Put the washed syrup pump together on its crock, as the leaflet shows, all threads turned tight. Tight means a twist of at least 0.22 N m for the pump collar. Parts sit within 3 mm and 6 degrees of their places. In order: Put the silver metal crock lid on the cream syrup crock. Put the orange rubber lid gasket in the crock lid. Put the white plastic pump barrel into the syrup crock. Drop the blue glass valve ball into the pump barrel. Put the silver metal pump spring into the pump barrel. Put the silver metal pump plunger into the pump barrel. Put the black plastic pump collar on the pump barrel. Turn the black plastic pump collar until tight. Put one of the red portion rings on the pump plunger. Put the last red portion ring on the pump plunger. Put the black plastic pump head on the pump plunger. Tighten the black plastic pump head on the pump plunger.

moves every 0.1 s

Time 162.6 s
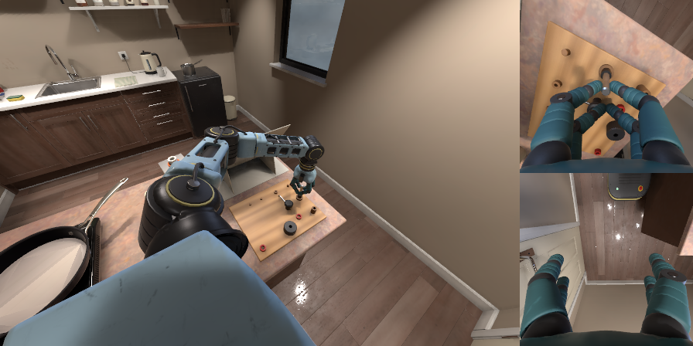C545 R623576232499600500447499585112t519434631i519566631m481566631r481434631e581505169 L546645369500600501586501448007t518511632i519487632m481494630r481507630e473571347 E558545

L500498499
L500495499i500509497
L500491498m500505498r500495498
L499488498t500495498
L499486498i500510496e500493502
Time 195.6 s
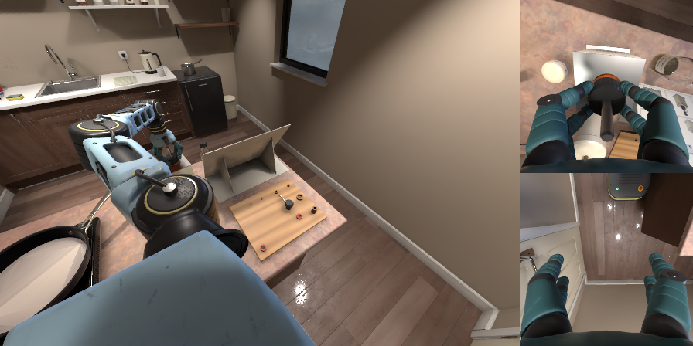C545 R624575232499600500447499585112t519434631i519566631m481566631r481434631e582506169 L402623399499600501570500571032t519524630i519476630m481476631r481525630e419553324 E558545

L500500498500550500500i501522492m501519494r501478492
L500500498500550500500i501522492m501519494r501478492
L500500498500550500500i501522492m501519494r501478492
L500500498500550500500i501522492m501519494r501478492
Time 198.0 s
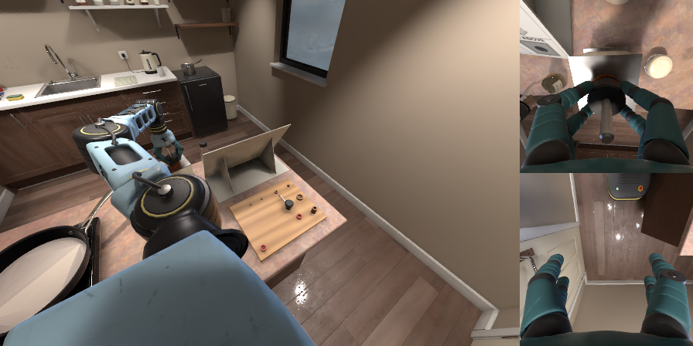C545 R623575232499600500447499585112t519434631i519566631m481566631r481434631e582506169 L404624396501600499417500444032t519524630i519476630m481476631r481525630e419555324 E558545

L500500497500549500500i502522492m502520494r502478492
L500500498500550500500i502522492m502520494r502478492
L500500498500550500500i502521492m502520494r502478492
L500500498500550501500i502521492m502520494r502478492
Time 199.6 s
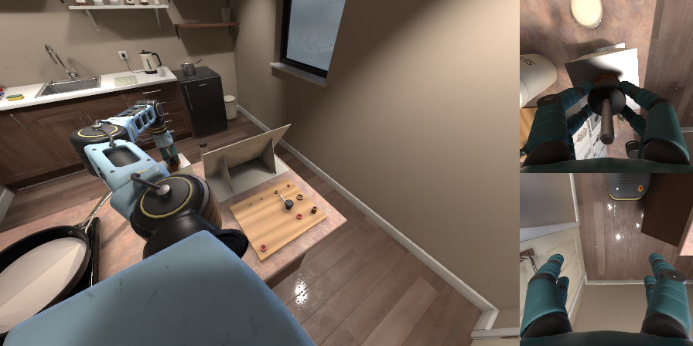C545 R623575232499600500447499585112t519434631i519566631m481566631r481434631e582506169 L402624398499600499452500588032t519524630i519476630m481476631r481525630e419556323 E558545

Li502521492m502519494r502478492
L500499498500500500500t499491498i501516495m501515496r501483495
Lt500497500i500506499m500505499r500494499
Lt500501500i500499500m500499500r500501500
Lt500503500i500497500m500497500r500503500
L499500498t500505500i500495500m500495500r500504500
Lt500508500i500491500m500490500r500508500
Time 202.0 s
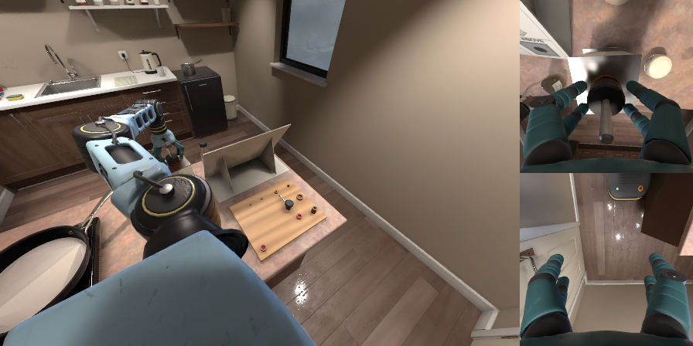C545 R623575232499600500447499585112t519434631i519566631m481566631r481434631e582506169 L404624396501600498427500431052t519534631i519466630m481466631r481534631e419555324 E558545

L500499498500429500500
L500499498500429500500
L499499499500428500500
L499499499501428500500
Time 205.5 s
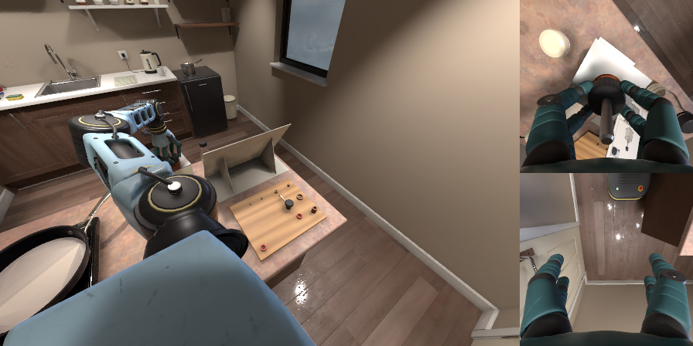C545 R623575232499600500447499585112t519434631i519566631m481566631r481434631e582505169 L402623399499600500527500596034t519525631i519475631m481476631r481525631e419551324 E558545

L499500498501525500500
L499501498501538500500
L499501498500547500500
L499501498500553500500t499489497i500518494m500518494r500482494
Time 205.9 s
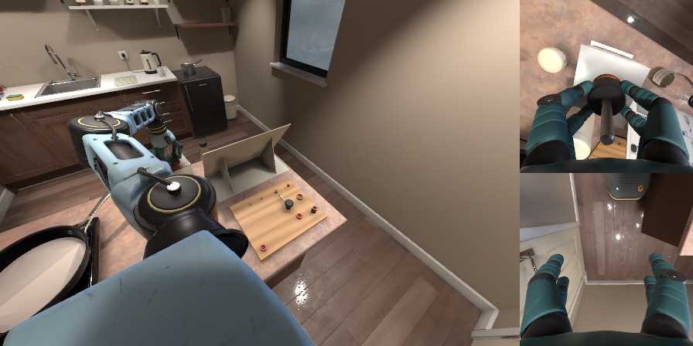C545 R623575232499600500447499585112t519434631i519566631m481566631r481434631e582505169 L402624399499600501553500585034t519525631i519475631m481476631r481525631e419552324 E558545

L500500499500555500500t499487496i500520493m500520493r500479493
L500500499500556500500t499485496i500522493m500522492r500477492
L500500499500556500500
L500501498500556500500
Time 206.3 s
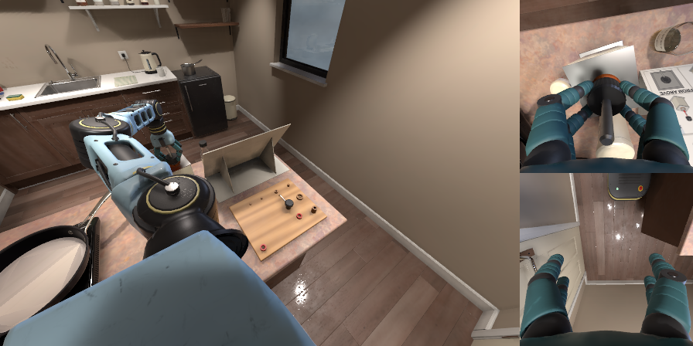C545 R623575232499600500447499585112t519434631i519566631m481566631r481434631e582505169 L403624400499600501594500533033t519525631i519475631m481476631r481524631e419552324 E558545

L500501498500556500500i500522492
L500500498500556500500
L500500498500556500500
L500500498500556499500
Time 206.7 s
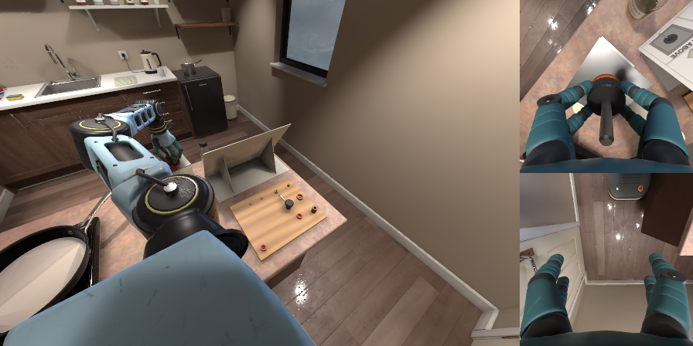C545 R623575232499600500447499585112t519434631i519566631m481566631r481434631e582505169 L404624399500600501596500473033t519524631i519475631m481476631r481524631e419553324 E558545

L500500498500556499500
L500500498500556500500
L500500498500556500500
L500500498500556500500
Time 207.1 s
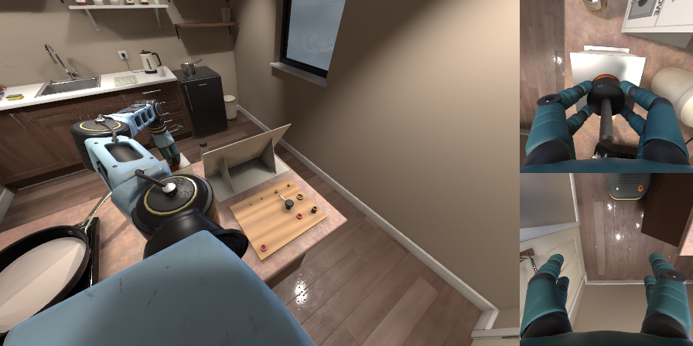C545 R624575232499600500447499585112t519434631i519566631m481566631r481434631e582505169 L405624399501600501563500422033t519524631i519475631m481476631r481524631e419554324 E558545

L500501498500556500500
L500500498500556500500
L500500498500556500500
L500500498499556500500
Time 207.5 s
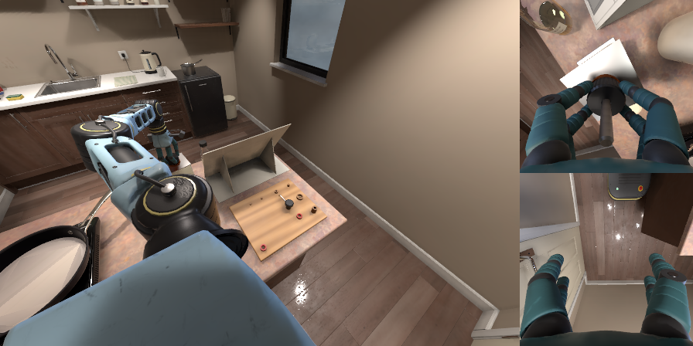C545 R624575232499600500447499585112t519434631i519566631m481566631r481434631e582505169 L405624398501600501506500400033t519524631i519475631m481476631r481524631e419554324 E558545

L500500498499556500500
L500500498500556500500
L500501498500556500500
L500500498500556500500
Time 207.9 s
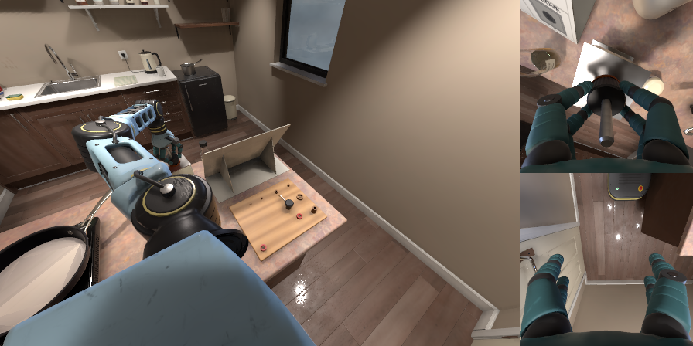C545 R624575232499600500447499585112t519434631i519566631m481566631r481434631e582505169 L404624397501600499447500415033t519524631i519475631m481476631r481524631e419555324 E558545

L500500498500556500500
L500500498500556500500
L500500498500556500500
L500500497500556500500
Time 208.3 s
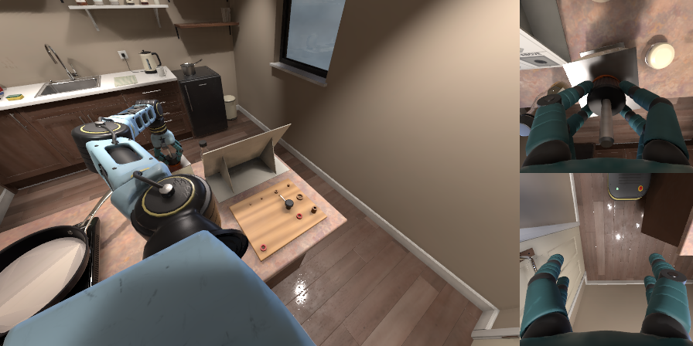C545 R623575232499600500447499585112t519434631i519566631m481566631r481434631e582505169 L403624396501600499408500461033t519524631i519475631m481476631r481524631e419555324 E558545

L500501497500556500500
L500500497500556500500
L500500498500556500500
L500500498500556500500
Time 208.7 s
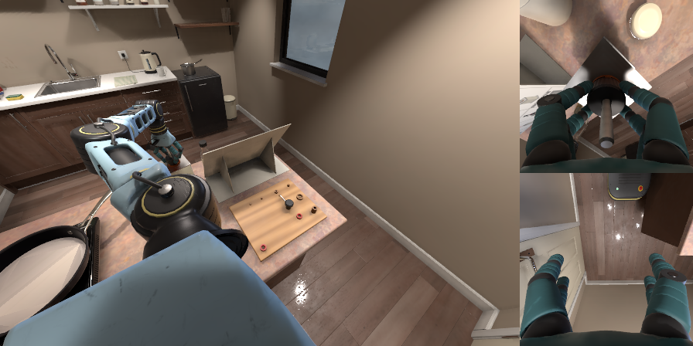C545 R623575232499600500447499585112t519434631i519566631m481566631r481434631e582505169 L402624396500600499401500514033t519524631i519475631m481476631r481524631e419555324 E558545

L500500498500556501500
L500500498500556501500
L500501498500552500500
L500500498500544500500
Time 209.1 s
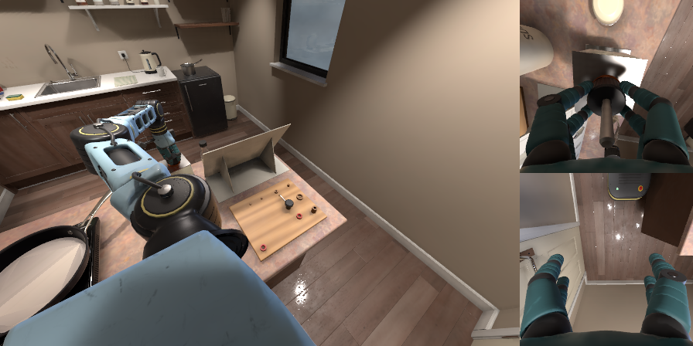C545 R623575232499600500447499585112t519434631i519566631m481566631r481434631e582505169 L402624397499600499432500574033t519524631i519475631m481476631r481524631e419556324 E558545

L500500498500531500500
L499500498500518500500
hold
hold
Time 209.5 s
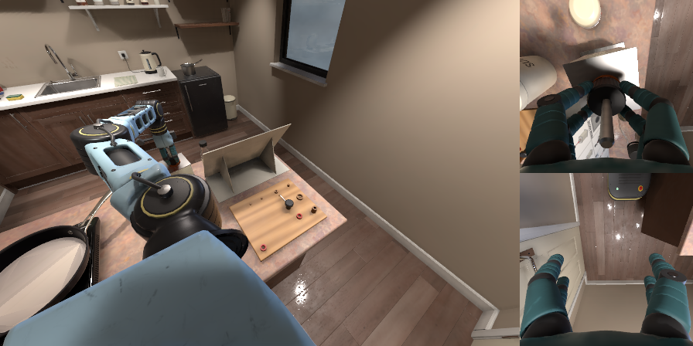C545 R623575232499600500447499585112t519434631i519566631m481566631r481434631e582505169 L402624398499600499455500589033t519524631i519475631m481476631r481524631e419556324 E558545

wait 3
L499499498t500493498i500512497m500512497r500488497
Lt500501500i500499500m500501500r500499500
Lt500502500i500498500m500498500r500502500
Lt500504500i500496500m500496500r500504500
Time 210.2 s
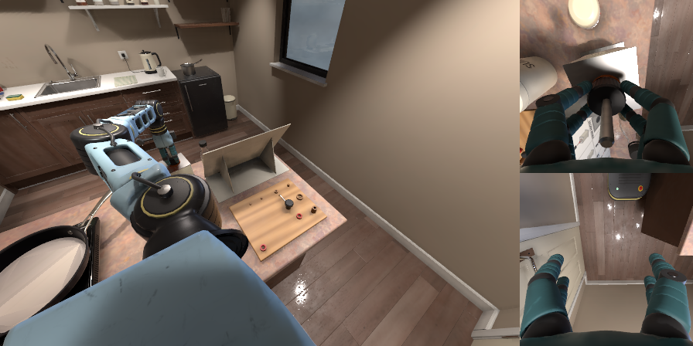C545 R623575232499600500447499585112t519434631i519566631m481566631r481434631e582505169 L401624398499600499455500589037t519527631i519473631m481474631r481526631e419556324 E558545

L499500497t500508500i500492500m500491500r500509500
Lt499509500i500491500m500490500r500509500
L500499498t499505500i500495500m500493500r500507500
Lm500497500r500502500
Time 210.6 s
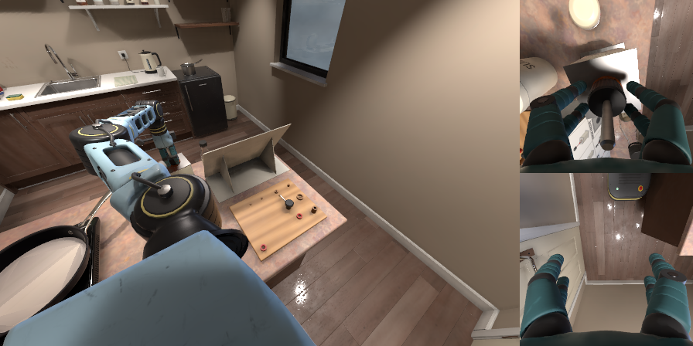C545 R623575232499600500447499585112t519434631i519566631m481566631r481434631e582505169 L401624397499600499455500589053t518535631i519466631m481465631r481535631e419556323 E558545

L500499499500494500500
L500499499500484500500
L500499499500468500500
L500499499500451500500
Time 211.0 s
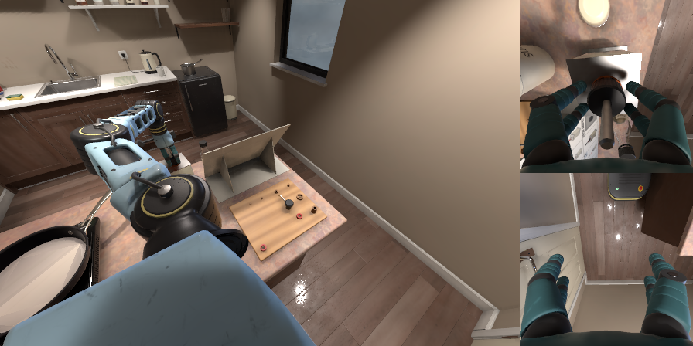C545 R623575232499600500447499585112t519434631i519566631m481566631r481434631e582505169 L402624397499600499437500578052t518534631i519466631m481465631r481534631e419556324 E558545

L500499499500439500500
L500499498500432500500
L500499498500430500500
L500499498500429500500
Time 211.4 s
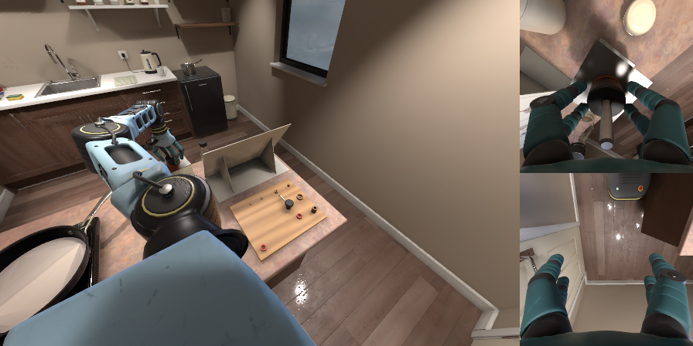C545 R623575232499600500447499585112t519434631i519566631m481566631r481434631e582505169 L402624396500600498403500526052t518534631i519466631m481465631r481534631e419555324 E558545

L500499499500428500500
L500499499500428500500
L500499498500428500500
L500499498500428500500
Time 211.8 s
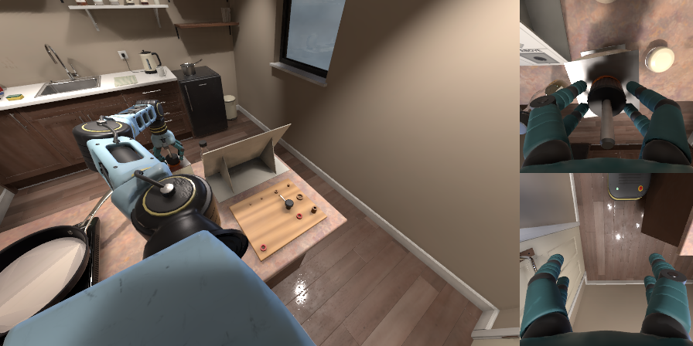C545 R623575232499600500447499585112t519434631i519566631m481566631r481434631e582505169 L404624396501600498414500449052t518534631i519466631m481465631r481534631e420554325 E558545

L499499498500428500500
L499499498500428500500
L499499498500428500500
L500499498500428500500
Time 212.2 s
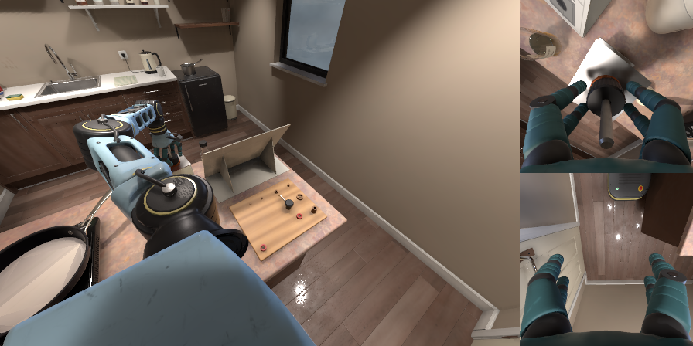C545 R623575232499600500447499585112t519434631i519566631m481566631r481434631e582505169 L405624397502600499485500401052t518534631i519466631m481465631r481534631e420554325 E558545

L500499498500428500500
L500499498500428500500
L500499499500428500500
L499499499500428500500
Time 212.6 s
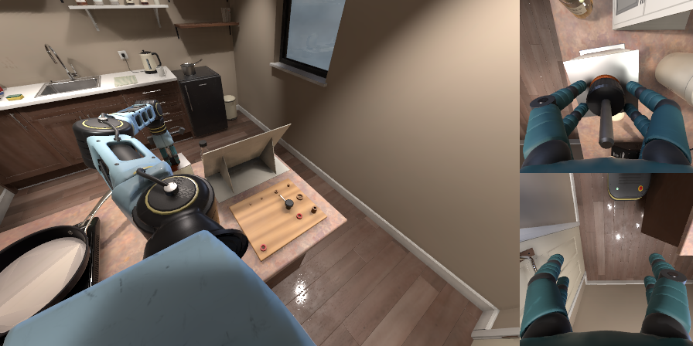C545 R623575232499600500447499585112t519434631i519566631m481566631r481434631e582505169 L405624398502600500560499420052t518534631i519466631m481465631r481534631e420553325 E558545

L499499499501428500500
L499499498500428501500
L500499498500428501500
L500499497500428500500
